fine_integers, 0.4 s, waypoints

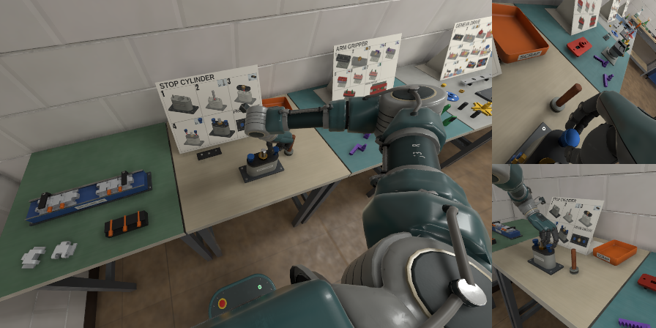R 512 -291 119, 0 0 -100, 21 -98 0, 18, tips 9 30 124, 23 62 125, 6 63 125, -10 43 56, -22 42 51. Base. Head -20 55. Camera 120 -28 670, 54 -20 -82, -34 -94 0
51193,-29083,11894,-31238,-3287,-12,1789,927,2979,12386,2304,6213,12482,606,6322,12545,-1006,4323,5567,-2193,4188,5087,0,0,0,-3502,9583

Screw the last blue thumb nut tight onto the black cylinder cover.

51090,-29136,11818,-31421,-1102,194,300,2162,4715,11872,2211,5764,12295,612,5581,12156,-1019,4352,5547,-2127,4107,5144,1,-8,-5,-3500,9583
